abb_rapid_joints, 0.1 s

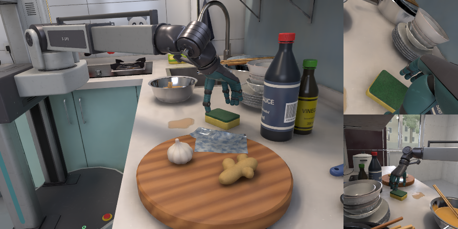R joints 43 90 255 36 -81 -79, 674 -426 887, 0 0 -100, 83 55 0, 79, tips 15 0 122, 21 95 122, 4 95 123, -12 96 120, -28 95 102. Torso joints 593. Camera 499 -1130 1141, 4 93 -36, 100 -6 -6
MoveAbsJ [42.7,89.6,255.2,36.0,-81.4,-79.3], vmax, fine, tool0;
g_MoveTo 79.5;
Set_thumb [14.8,0.5,122.2];
Set_index [21.1,94.7,121.6];
Set_middle [4.1,95.1,122.9];
Set_ring [-12.4,95.9,119.6];
Set_little [-28.4,94.8,102.0];
Set_torso [593.4];

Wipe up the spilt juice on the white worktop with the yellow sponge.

MoveAbsJ [42.2,88.8,255.3,36.0,-80.4,-79.3], vmax, fine, tool0;
g_MoveTo 75.1;
Set_thumb [14.8,4.5,122.1];
Set_index [21.1,92.7,121.6];
Set_middle [4.1,93.6,122.9];
Set_ring [-12.4,93.9,119.6];
Set_little [-28.4,93.8,102.0];
